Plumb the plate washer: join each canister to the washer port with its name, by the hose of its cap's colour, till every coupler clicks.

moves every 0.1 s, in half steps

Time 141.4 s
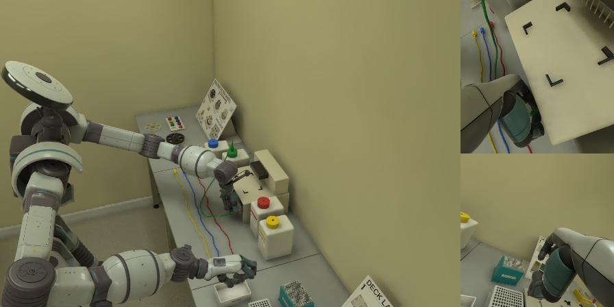C535 R511791473555584505583445506016t524532633i526584635m509554593e370720410 L500841607527584453537445425002t525458633i527428636m509444578e398783669

L512500503
hold
hold
hold
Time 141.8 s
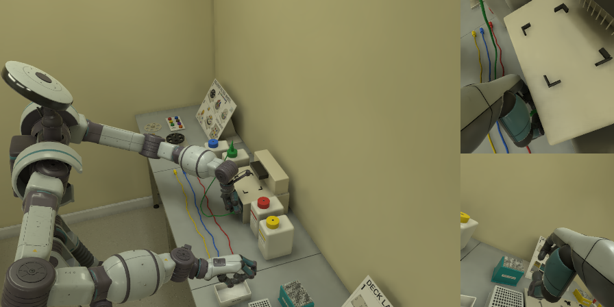C535 R511791473555584505583445506016t524532633i526584635m509554593e370720410 L501841607527584452537445425001t525457633i527428636m509444578e398783669

hold
L505502503
L507502503
L509502504
L511500505
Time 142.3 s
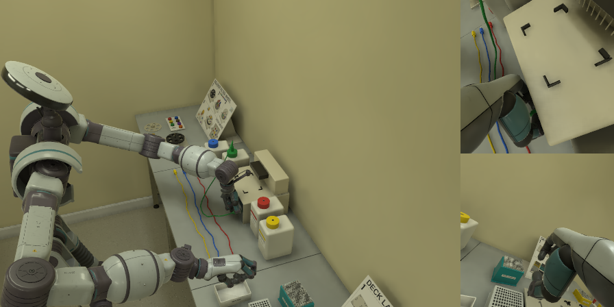C535 R511791473555584505583445506016t524532633i526584635m509554593e370720410 L501841607527584452537445425001t524457633i527428636m509444578e399783669

hold
hold
hold
L511502505
L513502506
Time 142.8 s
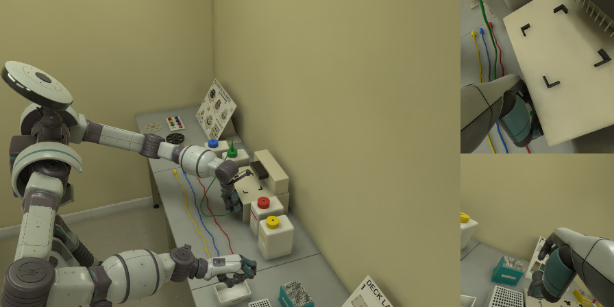C535 R511791473555583505583445506016t524532633i526584635m509554593e370720410 L501841608527584453537445425001t524457633i527428636m509444578e399783669

L513502506
L514502509
Lt503482490i504519488
hold
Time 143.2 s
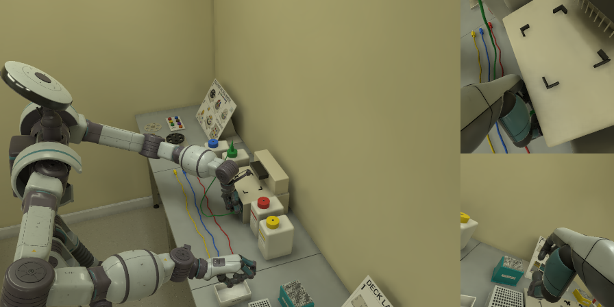C535 R511791473555583505583445506016t524532633i526584635m509554593e369720410 L501841608527584453537445425001t523457633i527428636m509444578e399782669

hold
hold
L507502503t504486493i502514492
Lt501495498i500505498
Lt500501500i500500501
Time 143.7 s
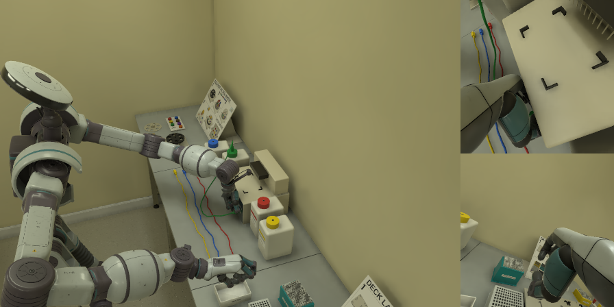C535 R511791473555584505583445506016t524532633i526584635m509554593e370720410 L502841608527584453537445425001t521457632i527428635m509444578e399782669

L504504502i500499500
L490504493t501501500
L472506485t501501500i500498499
L461504480t500503500i500497500e484514515
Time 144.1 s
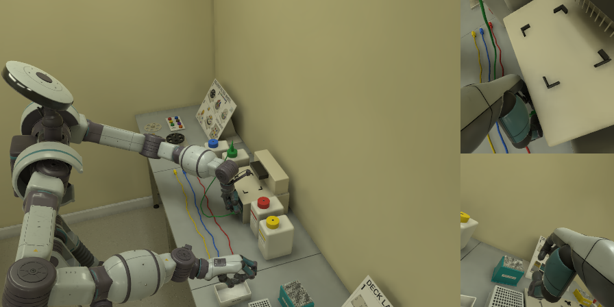C535 R511791473555584505583445506016t524532633i526584635m509554593e370720410 L500841607527584452537445425004t521459633i527426635m509444578e398783669

L461502480t501505500i500494500m500501504e484512515
L475500486t502505500i499494500m500502509
Lt502501501i499497500m500502509
Lm500501509
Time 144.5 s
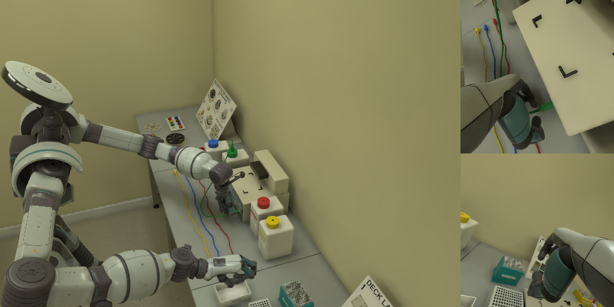C535 R511791473555584505583445506016t524532633i526584635m509554593e369720410 L495841604528584453537445425011t523464633i527420635m509446586e396785671

Lm500500506
Lt501498500i500501500m500499505
L502498501t501495500i500505500m500499502
hold
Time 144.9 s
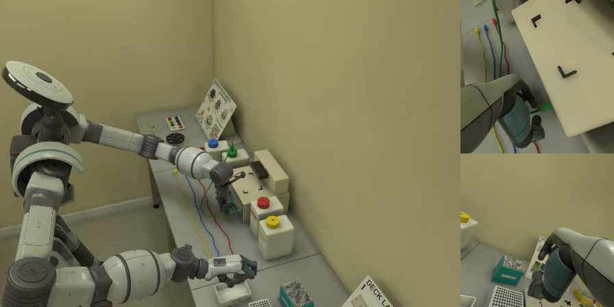C535 R511791473555584505583445506016t524532633i526584635m509554593e370720410 L495841604527584452537445425007t524461633i526422635m509446593e396785671

L504500502i500505500
Lt500498500i501505500
L504500502t500498500i501505500
Lt500497500i501505500
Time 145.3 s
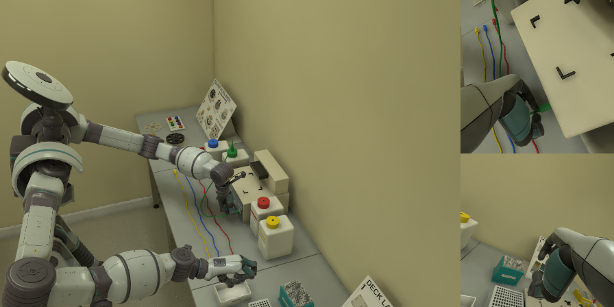C535 R511791473555584505583445506016t524532633i526584635m509554593e370720410 L495841605527584452537445425000t524457634i527429635m509445593e396785671

L502500501t500496500i500505500
Lt500496500i499500500
Lt500500499i500501499
Lt501494496i502507496m500500498
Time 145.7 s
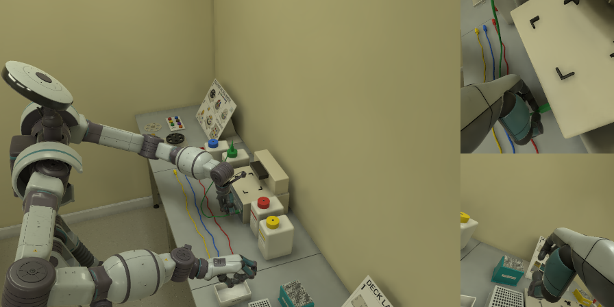C535 R511791473555584505583445506016t524532633i526584635m509554593e370720410 L496841605527584452537445425000t524455634i527430636m509445593e396785671

Lt502488493i503514493m500501496
L504498502t502482491i503518490
L506496505t502482490i502517489m500500496
L510494507t503481490i502518489m500500496
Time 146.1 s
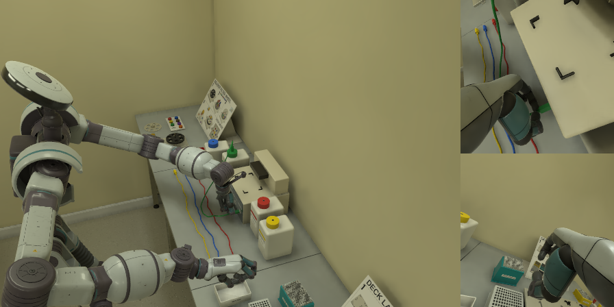C535 R511791473555584505583445506016t524532633i526584635m509554593e370720410 L496841605527584452537445425000t524453632i529433635m509446588e396785671

L514496509t503482490m500500496
L516498508m500500496
L520500509t504482490m500500496
L522500510
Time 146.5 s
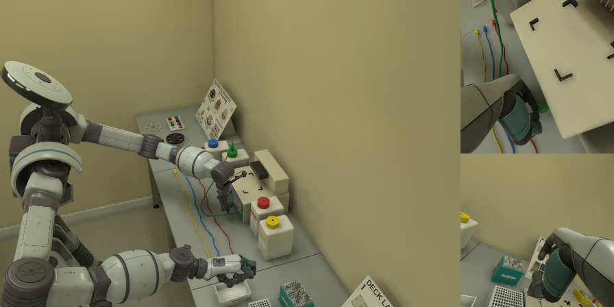C535 R511791473555583505583445506016t524532633i526584635m509554593e369720410 L496841605527584452537445425000t522453632i528433635m509446583e397784670

L522500510m500500496
L516500508
hold
Lm500498499
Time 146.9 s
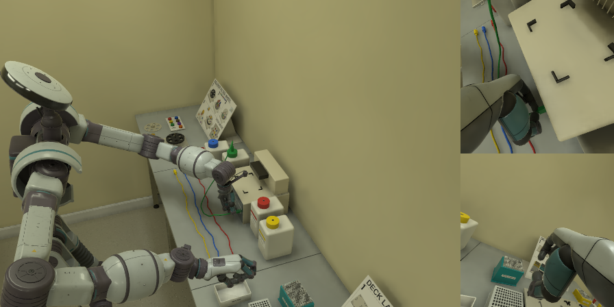C535 R511791473555583505583445506016t524532633i526584635m509554593e369720410 L498841606527584453537445425000t521452633i528433635m509445579e397784670

L515498507
hold
L508498506
L503498504
L499498502
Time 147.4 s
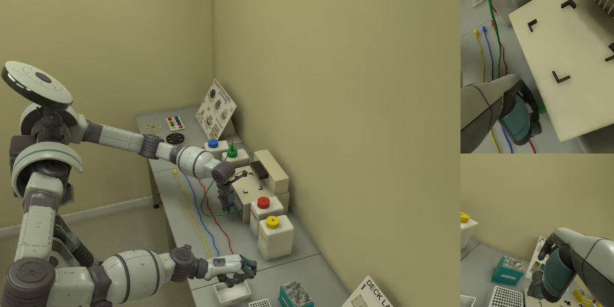C535 R511791473555584505583445506016t524532633i526584635m509554593e369720410 L497841606528584453537445425000t522452633i528433635m509444579e397784670

L497500501499500502500
hold
hold
L500498500
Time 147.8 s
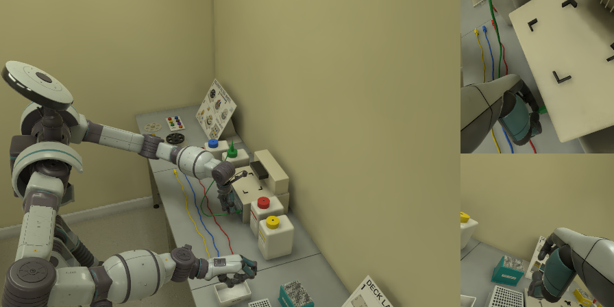C535 R511791473555584505583445506016t524532633i526584635m509554593e370720410 L497841606527584452537445425000t522453633i528434635m509444579e397784671

hold
hold
Lt504488493i502511493m500501503
Lt503501499i500497498m500502509
Lt502510502i498488500m500500510
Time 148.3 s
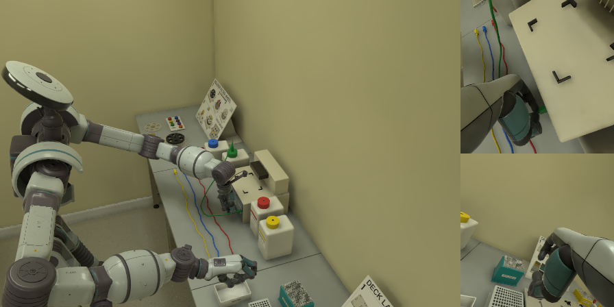C535 R511791473555584505583445506016t524532633i526584635m509554593e370720410 L497841606527584452537445425000t523454632i528431634m509446585e397784670

L500498500t502511502i498486500
Lt501510500m500499504
Lt500504500i499496501m500500503
Lt500500499m500501503
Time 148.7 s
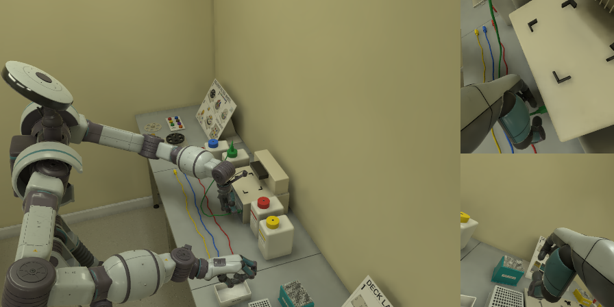C535 R511791473555584505583445506016t524532633i526584635m509554593e370720410 L497841606527584452537445425012t524464633i526419635m509445591e397784670

Lt500499500i500501500
hold
L500500500m500500501
hold
L500498500
L490490502
L480480506t500501500i500499500
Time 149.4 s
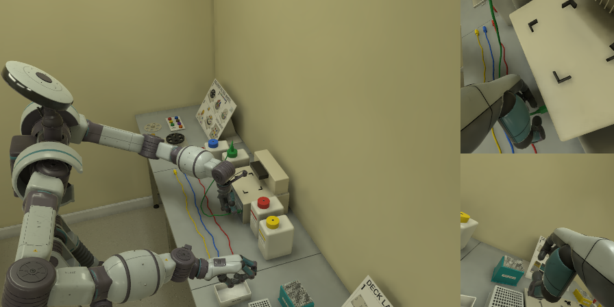C535 R511791473555584505583445506016t524532633i526584635m509554593e370720410 L496840606527584452537445425011t524464633i526420635m509445593e396784671

L465466513e483496536
L454452518t500502500i500498500e479492545
L444438520e476492553
L436432519500502500500t500502500e474492552
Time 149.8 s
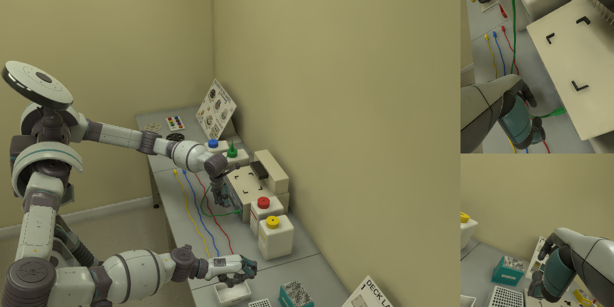C535 R511791473555584505583445506016t524532633i526584635m509554593e370720410 L487830609528584453537445425013t524465633i526418635m509445593e392783680

L437434504505512498500i499499500e483486541
L446438484513522495500t500502500i499498500e498476523
L462456463519528493500i500499500e515474500
L476472451520530494500e526474488
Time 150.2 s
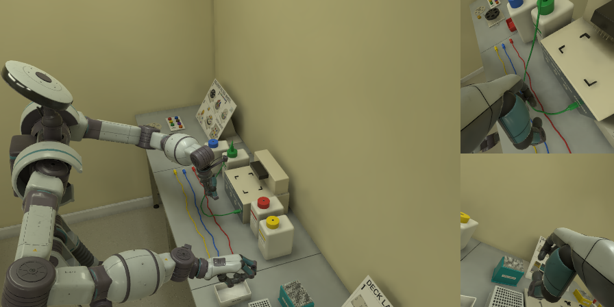C535 R511791473555584505583445506016t524532633i526584635m509554593e370720410 L476818607526586456525450417016t524467633i526417635m509445593e391780686

L487484443520532494500
L491486443521532492500
L492490441522532490500
L492492441522532490500e533468471
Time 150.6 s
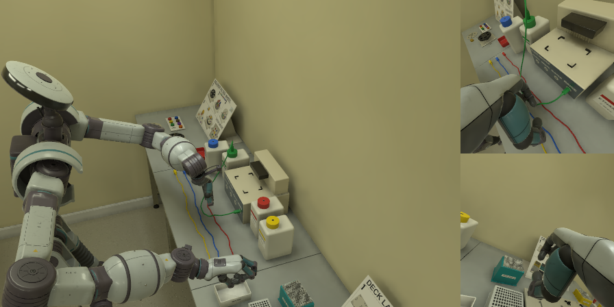C535 R511791473555584505583445506016t524532633i526584635m509554593e370720410 L473816596522591464502463407016t524467633i526417635m509445593e397775680

L492494441521532492500e540444477
L494492442519532491500e542436476
L496492443519532491500e536450470
L494496442519532491500e530468463
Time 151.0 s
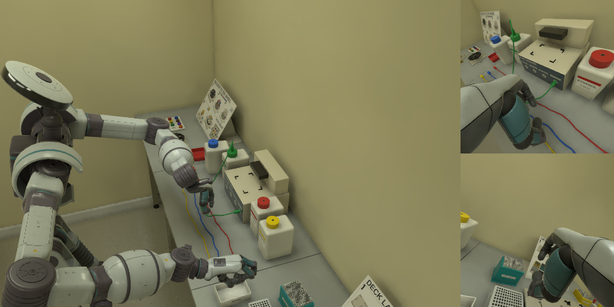C535 R511791473555584505583445506016t524532633i526584635m509554593e370720410 L472815584520594473478478405016t524467633i526417635m509445593e405764674

L494492442520532490500e529470461
L492492441520532490500e528470458
L491494443521530492500e527472457
L494496442519530491500e525470456
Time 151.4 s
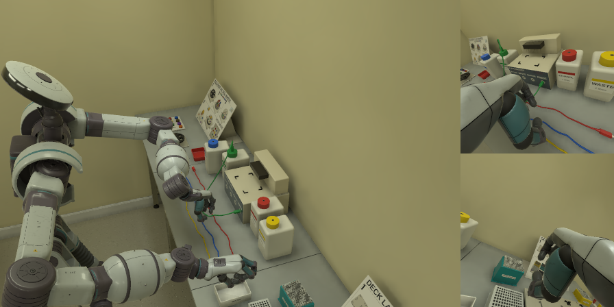C535 R511791473555584505583445506016t524532633i526584635m509554593e370720410 L470814573522596483456494411016t524467633i526417635m509445593e411758665

L494502442520532490500
L494504442520532490500
L493510439519532491500
L495516440519532491500e514498451
